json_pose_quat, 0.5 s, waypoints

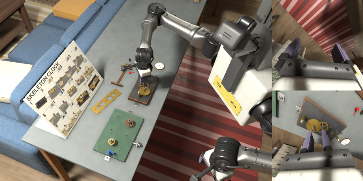R 391 -302 923, 1 0 -100, -4 -100 0, 26. L 377 310 1085, 0 0 -100, 0 -100 0, 94. Base. Camera 731 486 1946, -22 -56 -80, -93 36 0
{"right": {"position": [0.391, -0.302, 0.923], "rotation": [0.002, -1.000, 0.018, -0.006], "gripper": 0.026}, "left": {"position": [0.377, 0.310, 1.085], "rotation": [0.000, 1.000, 0.000, 0.000], "gripper": 0.094}, "base": [0.000, 0.000, 0.000]}

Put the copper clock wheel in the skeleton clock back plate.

{"right": {"position": [0.517, -0.145, 0.891], "rotation": [0.002, -0.999, -0.043, -0.004]}, "left": {"position": [0.377, 0.311, 1.086]}}
